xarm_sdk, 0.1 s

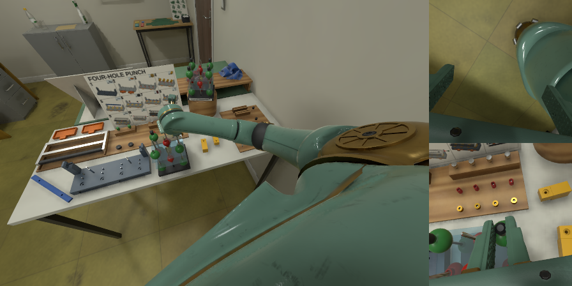R 579 -194 964, 64 -19 -74, -28 -96 0, 14. L 97 335 749, 0 0 -100, 0 -100 0, 110. Base. Head -38 51. Camera 109 -47 1418, 49 -39 -78, -62 -79 0
right.set_servo_cartesian([579.4, -194.2, 963.8, 179.7, -42.1, -16.1])
right.set_gripper_position(107)
left.set_servo_cartesian([96.8, 335.5, 749.3, -180.0, 0.0, 0.0])
left.set_gripper_position(850)
base.move(0.0, 0.0, 0.0)
head.move(-38.2, 51.1)

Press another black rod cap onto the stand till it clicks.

right.set_servo_cartesian([580.2, -193.3, 963.4, 179.7, -42.1, -16.1])
right.set_gripper_position(215)
head.move(-38.1, 51.1)
